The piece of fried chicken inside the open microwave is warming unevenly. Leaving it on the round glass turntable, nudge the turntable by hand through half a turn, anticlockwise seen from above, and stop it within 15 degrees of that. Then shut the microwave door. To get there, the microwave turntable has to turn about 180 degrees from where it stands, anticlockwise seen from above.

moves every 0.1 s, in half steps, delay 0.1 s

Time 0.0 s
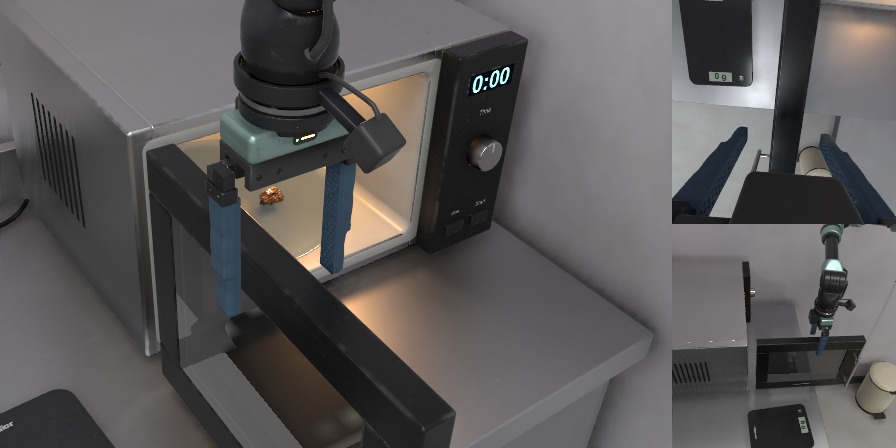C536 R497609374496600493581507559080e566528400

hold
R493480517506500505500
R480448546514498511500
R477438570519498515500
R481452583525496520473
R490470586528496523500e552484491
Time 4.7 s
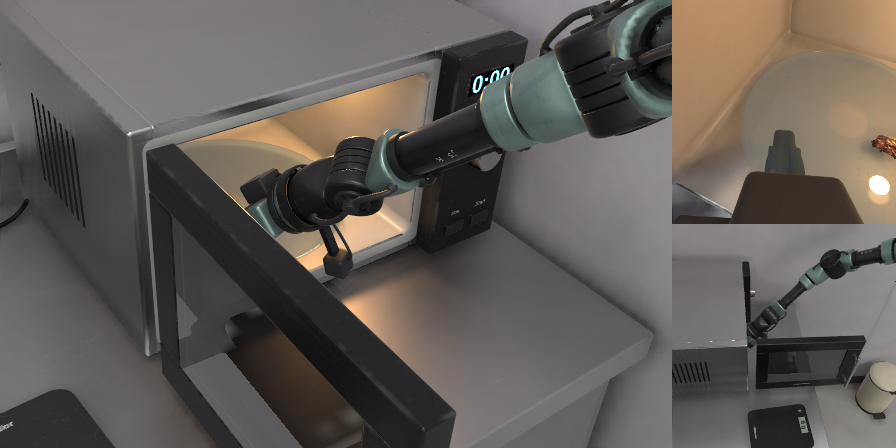C536 R472661456434567535552506585000e554567391

R508516491500502500500
R529514491500510500500
R554512492500520500500
R582512502499528498500
R598510519498532499500e563552439
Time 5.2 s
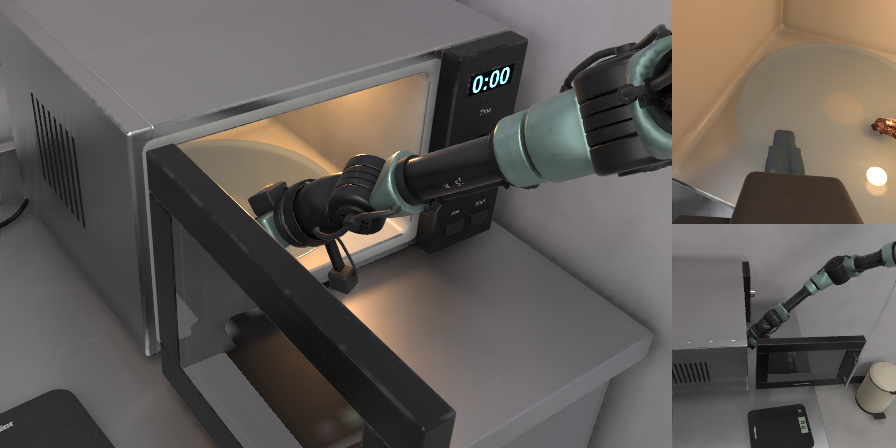C536 R477663455437566541558505581000e561576385

R599510539497534497500
R590508556497536497500
R576508573497534497500
R561510584497532497500
R540510578497528497500
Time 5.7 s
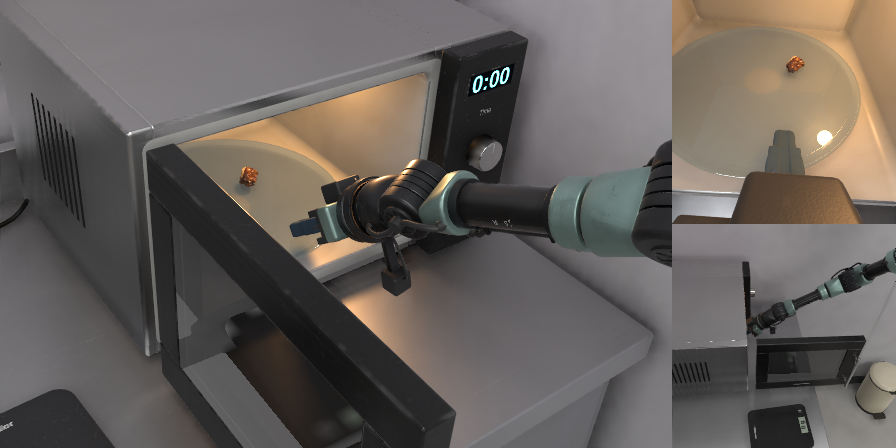C536 R500663468452565559580505560000e567585375

R522508560497522497500
R514496533497514497500
R509482503498504499500
R489470462500488500500
R464470421500474500500
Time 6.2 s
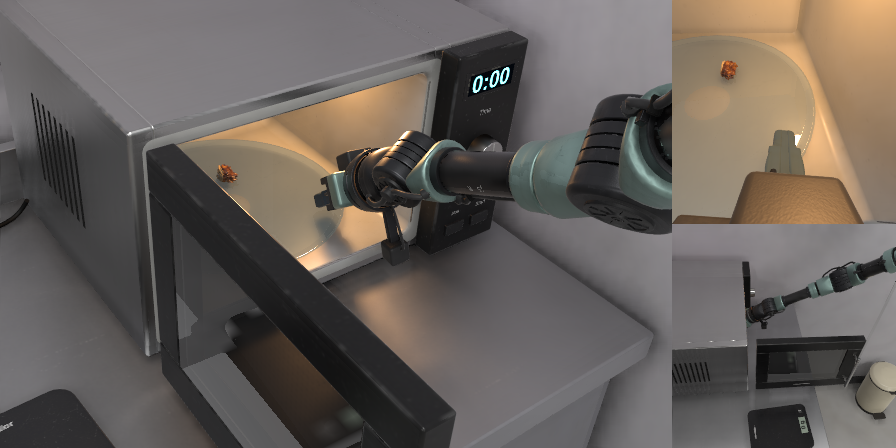C536 R505661481462566564588506547000e559581380

R440478412500466500500
R422490421500462500500
R413502439500462500500
R409510454498462499500
R411518468498464499500e440434572
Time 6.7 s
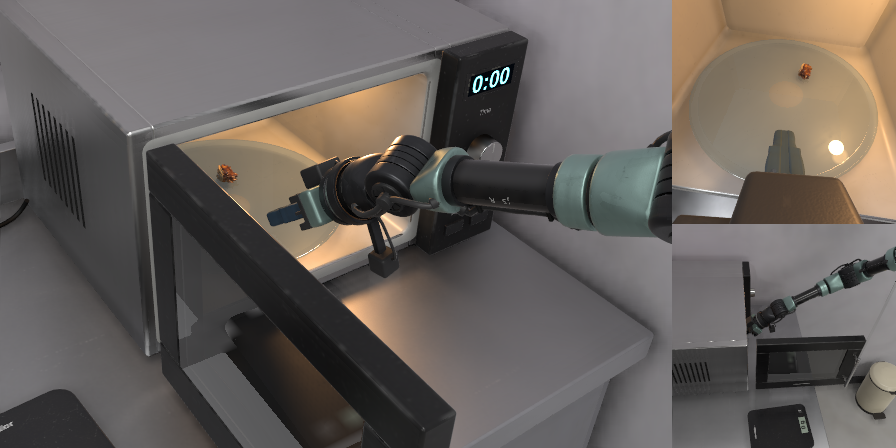C536 R489657460444566550570505571000e571582378

R420522482500468500500
R444518494500480500500
R473510500500492500500
R492512494
R504514493
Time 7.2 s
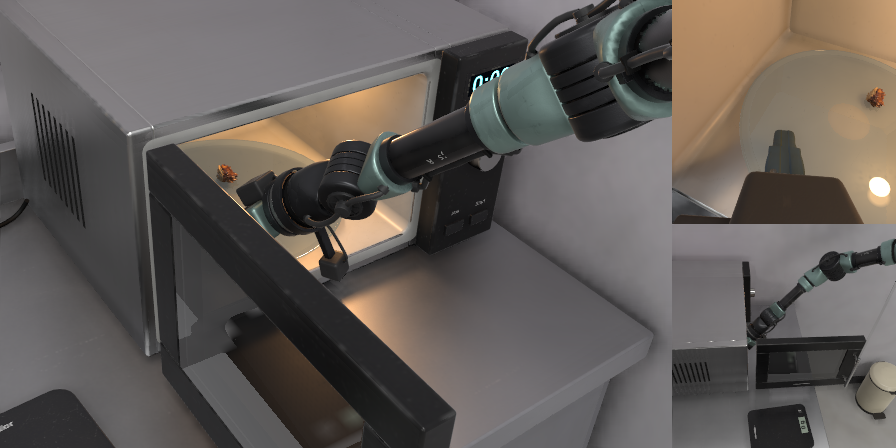C536 R471662456435567536552505585000e552568391

R526516488500508500500
R552512491500518500500e579560456
R579512499498526499500e581560442
R594512514498532499500
R600510535498536499500
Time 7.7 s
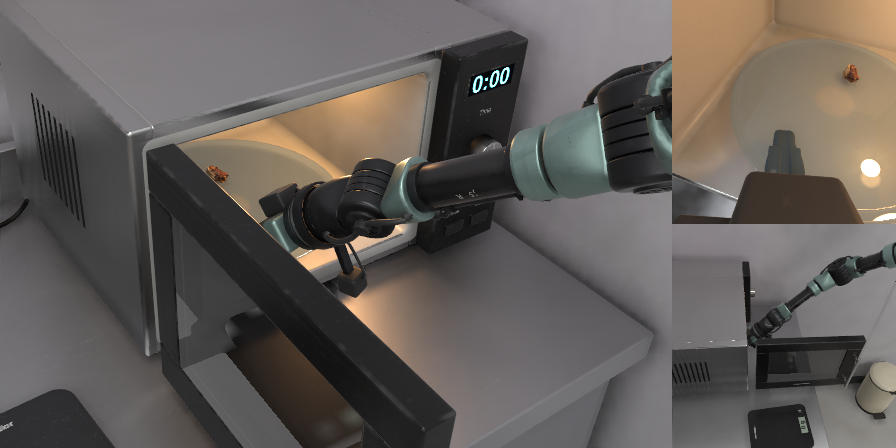C536 R481663455438566543561505579000e564578383

R593510552497536497500
R580508570497534497500
R565508585497534497500
R545510580497530497500
R528510565497524497500
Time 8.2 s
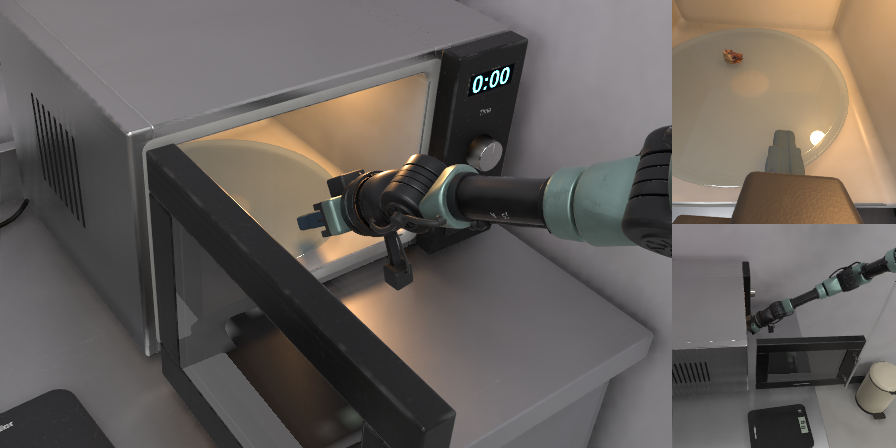C536 R502663472454565561583506556000e565583377

R518498539497516497500
R514484512
R511466482498500499500
R505458453498494499500
R504452436499492498500e576532446
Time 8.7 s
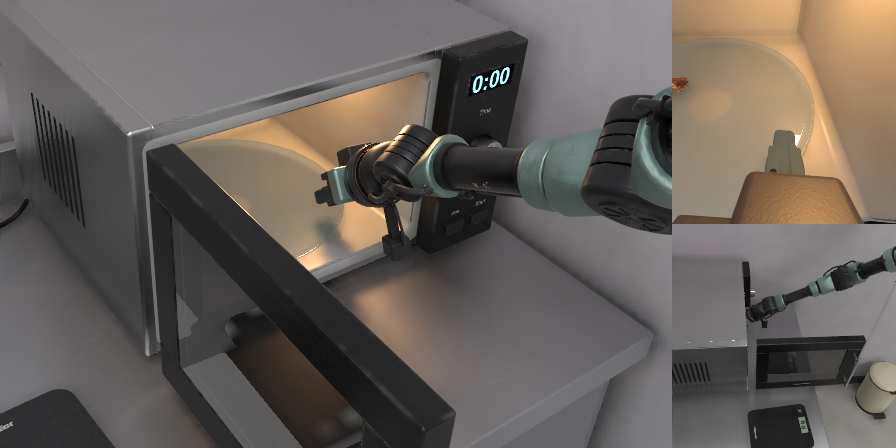C536 R506660479462567564588505547000e563581380

R503448426499490498500
R502444422498488499500
R501444420498488499500e566498461
R501446420498488499500
R503448420496490499500
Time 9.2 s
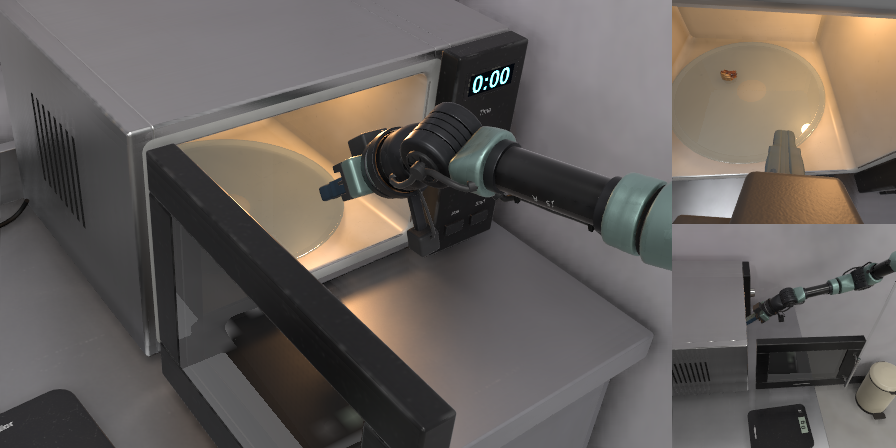C536 R506645459457568559583505555000e582587365

R502450418496490499500
R505448419498488499500
R506458436498490499500
R503480468
R500498492
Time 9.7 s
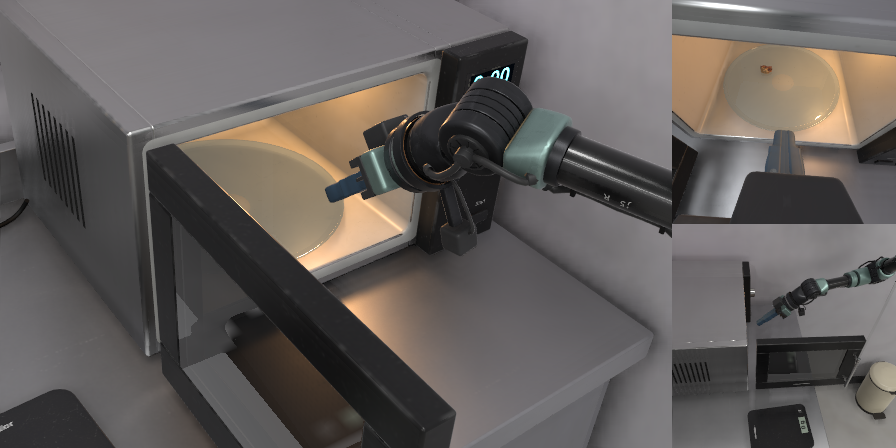C536 R508631438452570553578505562000e596584356

hold
hold
hold
R500464471494498495500
R498432444489496491500
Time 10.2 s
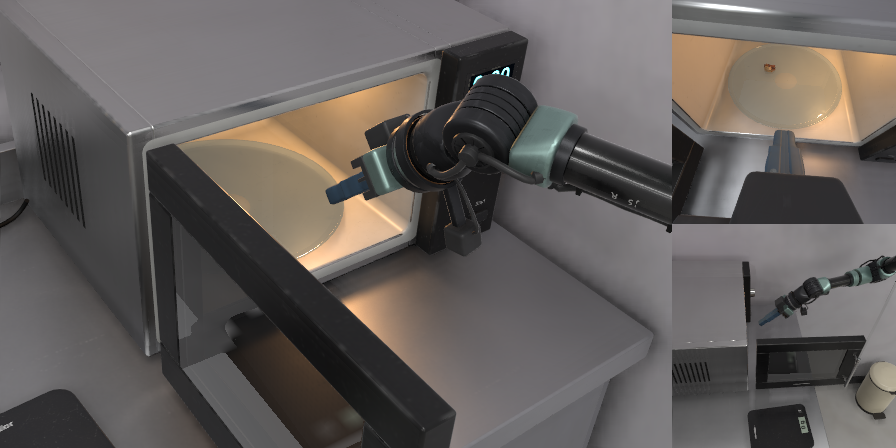C536 R508630437452570553578506563000e597584356

R494424433486494489500e522462531
R489428428486492489500e516454545
R486432425486492488500
R481436422484492488500
R473444416484492488500
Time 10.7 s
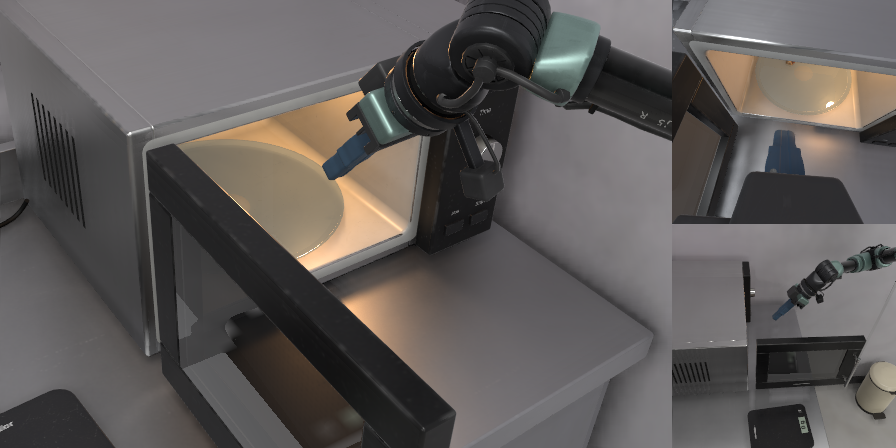C536 R506611418457580541574506567000e601574365

R465454412485490486500e449488559
R460464410485488484500
R456472409483486484500e427460578
R448480411486488488500e424432588
R439488416489490491500e412428581
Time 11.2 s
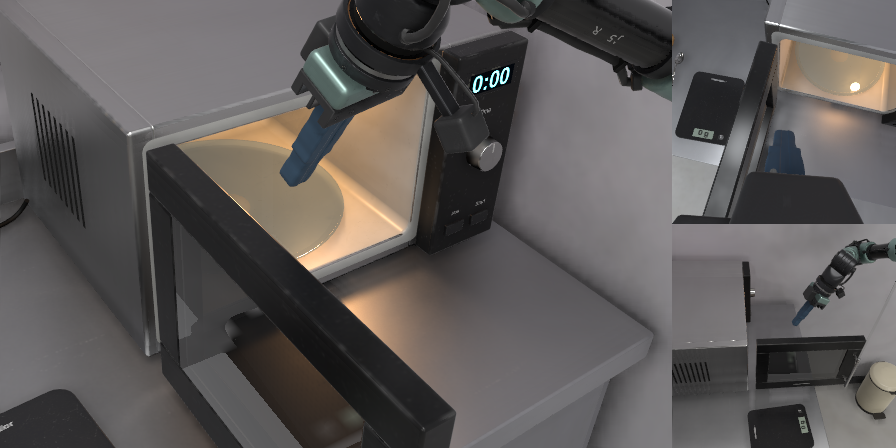C536 R497599394465590525568507573000e587567383

R433506424494494493500
R435528438e410484527
R460562464e459494510
R491584492
R523568514
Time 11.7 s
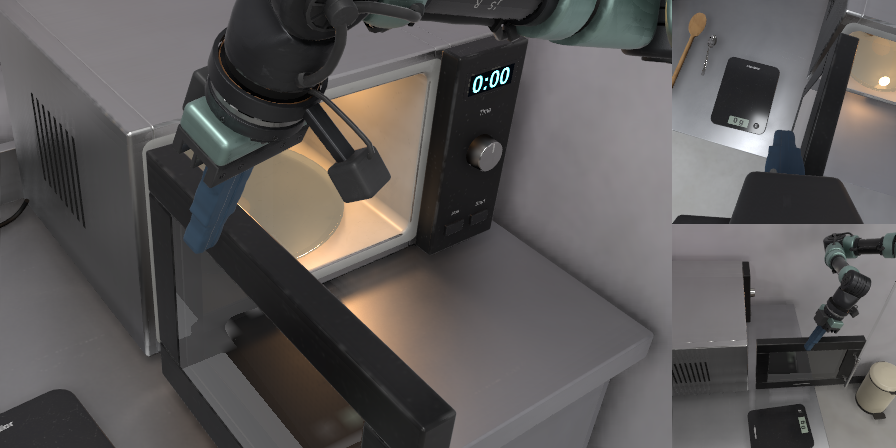C536 R481604376469593519565506576000e564557396

R542536527499502502500
R551512537499504502500
R558506547499506498500e576486481
R555500557500506500500
R552498568500508500500
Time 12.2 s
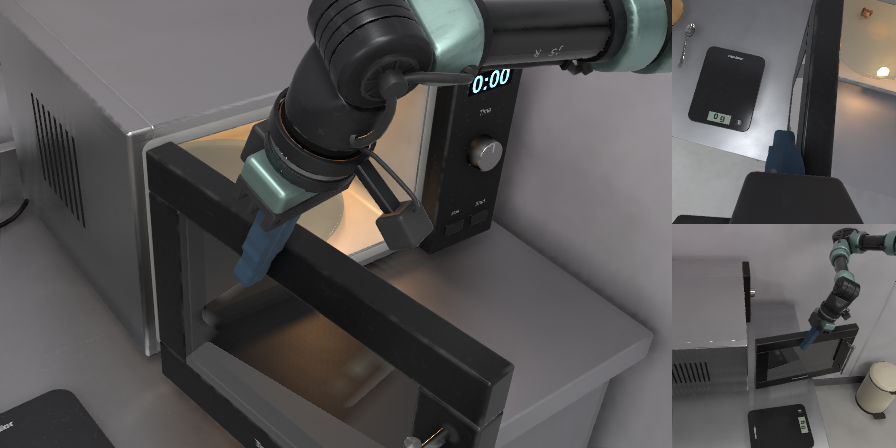C536 R492614384469593519567507574000e581556392

R548500575500508500500e556478479
R539500582500508500500
R526498586500508500500
R516498587502510499500e506488500
R505500586502510499500
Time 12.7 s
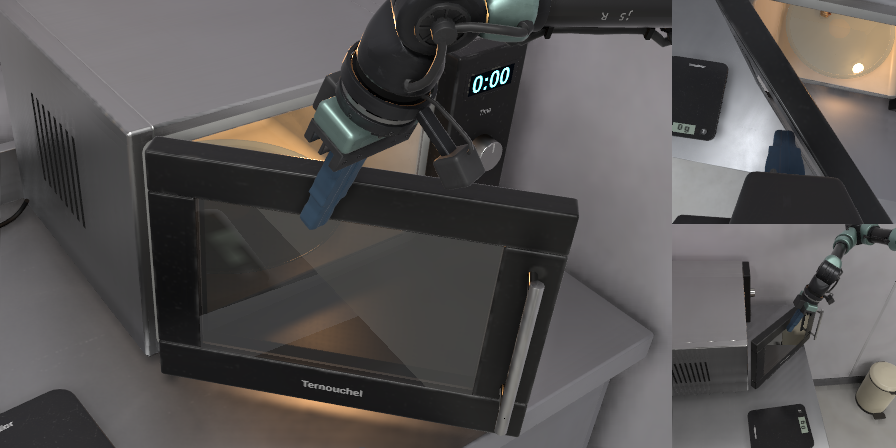C536 R503614405470593521572508569000e595550387

R494500585500508500500
R484500580500508500500e468496520
R478498571502508499500
R477500555502506499500
R479500542502504499500
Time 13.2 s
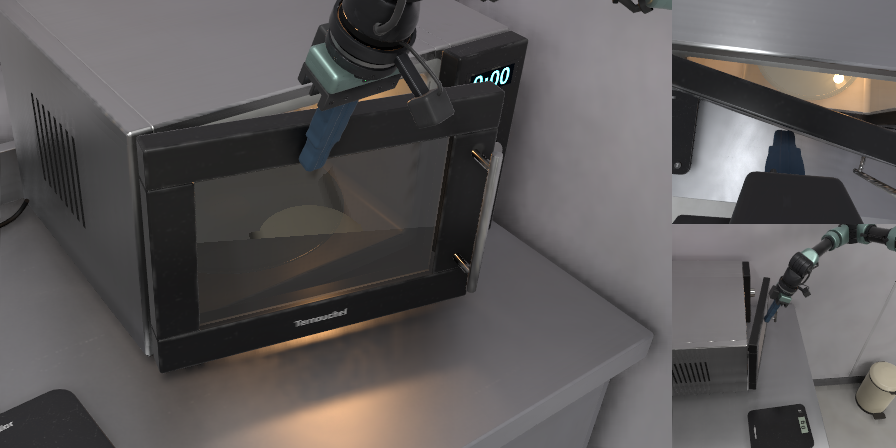C536 R501614427472593524578507562000e588548391

R485500527
R490500516500502500500
hold
R497500503
hold
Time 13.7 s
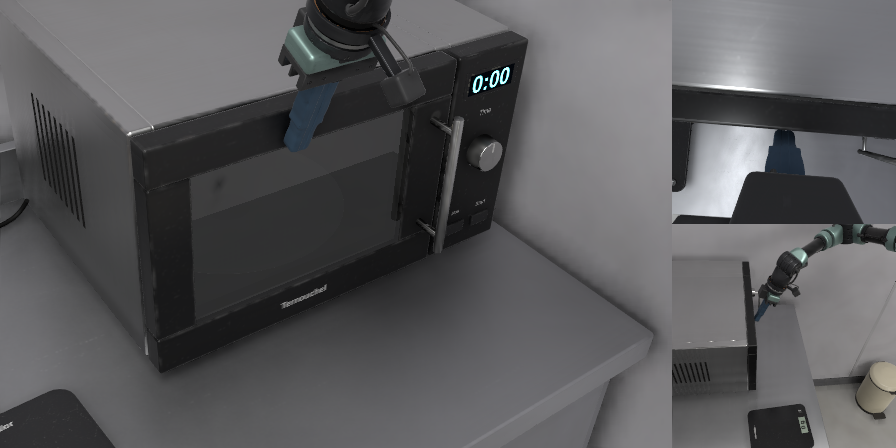C536 R497614434473593524579507561000e583548394

hold
R519490473502500501540e529504485
R542480444502500501540
R554478429500500500540
R554478429500500500540e561496465
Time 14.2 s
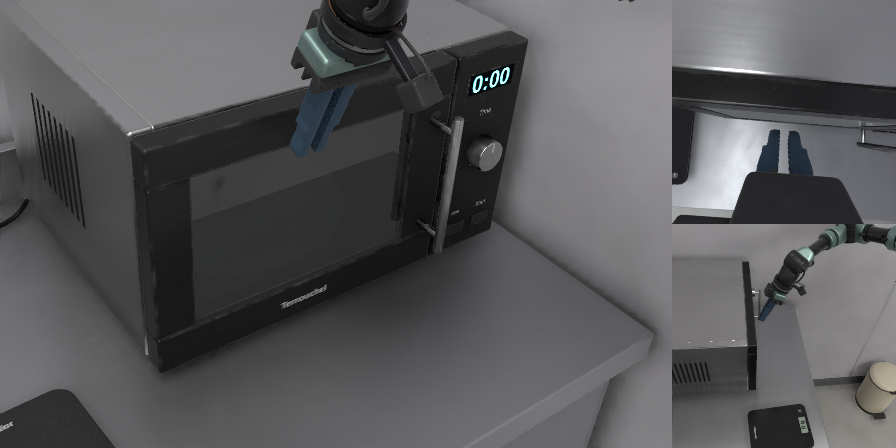C536 R502612428473593525579507561016e589548391

R553480428498500501540
R548482431498500501535
R531488457
hold
hold
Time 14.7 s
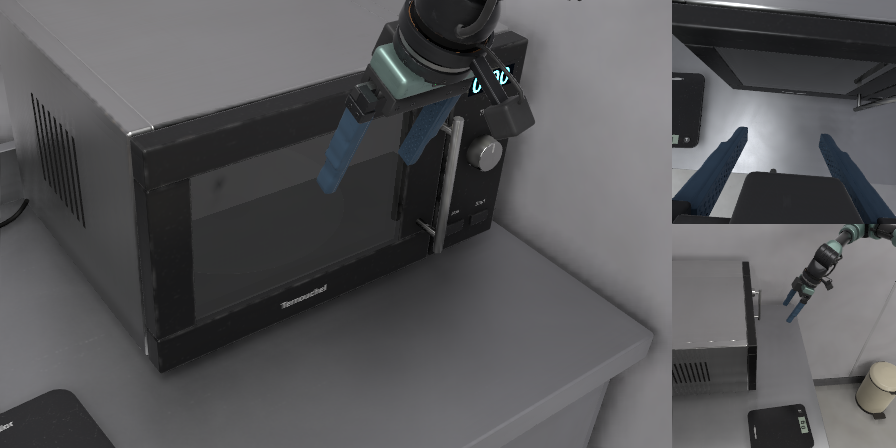C536 R514607411472593525579507561080e603546382

hold
hold
hold
hold
hold
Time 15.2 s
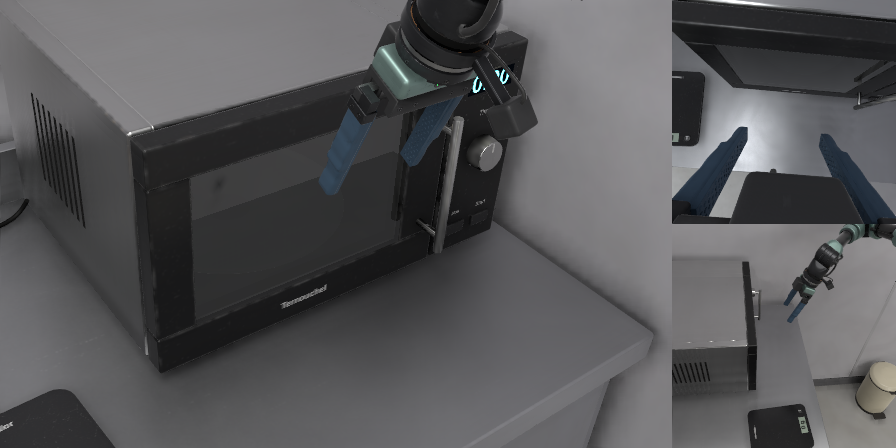C536 R514607411472593525579507561080e603545382

hold
hold
hold
hold
hold
hold
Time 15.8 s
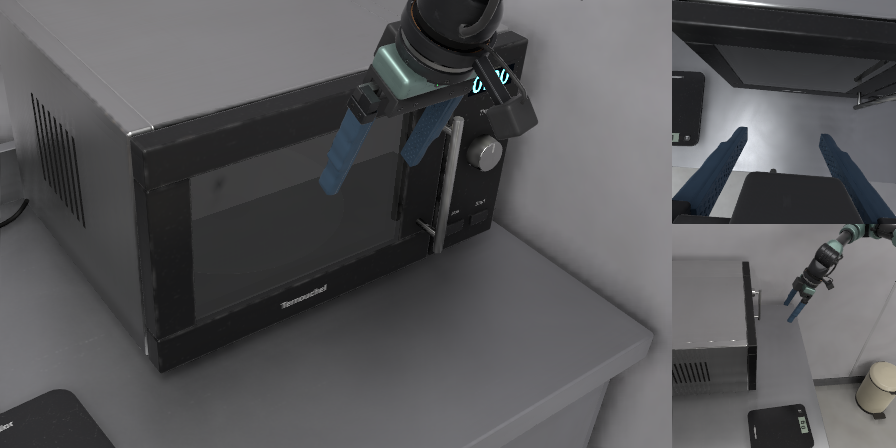C536 R514607411472593525579507561080e603545382

hold
hold
hold
hold
hold
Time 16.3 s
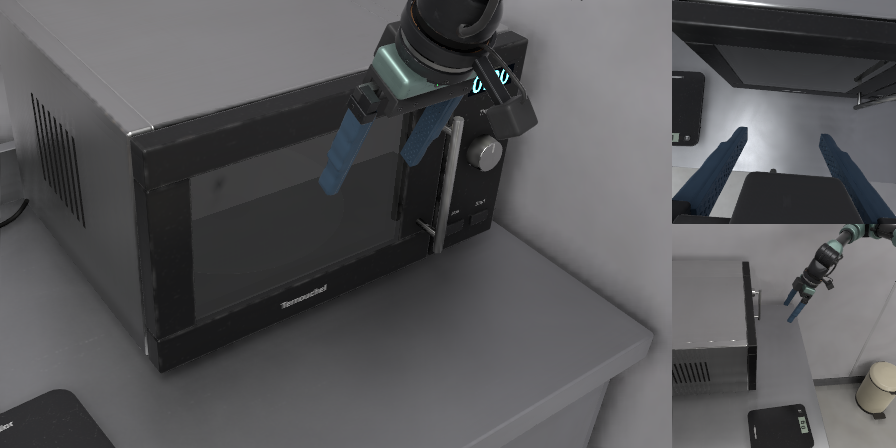C536 R514607411472593525579507561080e603545382

done
